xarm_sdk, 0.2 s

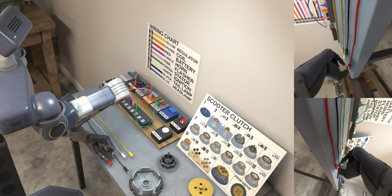R 304 -213 28, 4 -84 -55, 100 2 4, 7, tips 15 31 124, 15 63 126, 6 44 75, -10 40 66, -21 40 59. L 291 240 29, 1 84 -55, -100 -2 -5, 7, tips 15 -31 124, 15 -63 126, 6 -44 74, -10 -40 66, -21 -39 60. Base. Camera -101 -1022 1114, 46 62 -63, 82 -57 4
right.set_servo_cartesian([303.6, -213.3, 27.8, 175.5, 56.8, 87.3])
right.set_gripper_position(65)
right.move_thumb(14.8, 31.1, 124.4)
right.move_index(15.4, 63.0, 125.6)
right.move_middle(6.5, 43.9, 74.5)
right.move_ring(-10.1, 39.9, 66.3)
right.move_little(-21.3, 39.6, 59.2)
left.set_servo_cartesian([291.5, 240.3, 28.7, -175.1, 56.7, -85.0])
left.set_gripper_position(65)
left.move_thumb(15.0, -31.0, 124.1)
left.move_index(15.1, -63.1, 125.8)
left.move_middle(6.4, -43.7, 74.0)
left.move_ring(-9.6, -40.5, 65.9)
left.move_little(-21.2, -38.6, 59.5)
base.move(0.0, 0.0, 0.0)

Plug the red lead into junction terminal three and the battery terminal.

right.set_servo_cartesian([298.6, -215.5, 21.4, 175.6, 56.7, 87.4])
right.set_gripper_position(69)
right.move_thumb(14.7, 31.1, 124.4)
right.move_index(15.4, 62.9, 125.6)
right.move_middle(6.4, 43.9, 74.6)
right.move_ring(-10.1, 39.8, 65.6)
right.move_little(-21.1, 39.6, 59.2)
left.set_servo_cartesian([293.7, 241.1, 20.2, -175.2, 56.7, -85.5])
left.set_gripper_position(66)
left.move_thumb(15.1, -30.9, 124.1)
left.move_index(15.0, -63.3, 125.9)
left.move_middle(6.3, -43.1, 73.6)
left.move_ring(-9.7, -40.4, 65.2)
left.move_little(-21.0, -38.6, 59.6)
base.move(0.1, -0.1, 0.0)
